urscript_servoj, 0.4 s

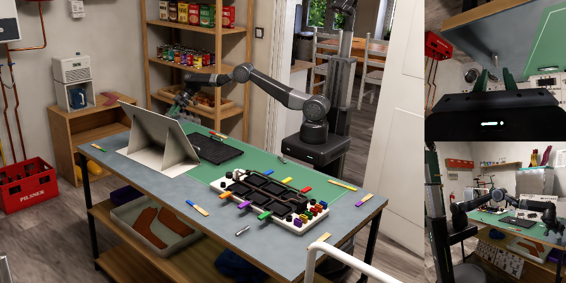R joints 74 79 16 43 66 108, 384 -783 49, 69 -16 -71, 22 98 0, 34. Torso joints 445. Base. Camera 1829 1005 875, -65 -65 -40, -71 71 1
servoj([1.2838, 1.3788, 0.2837, 0.7422, 1.1461, 1.8783])
rq_move(177)
set_torso([0.445])
set_base([0.000, 0.000, 0.0000])

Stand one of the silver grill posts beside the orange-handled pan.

servoj([1.2859, 1.4331, 0.2189, 0.7454, 1.1735, 1.8641])
set_base([0.000, 0.000, -0.0001])
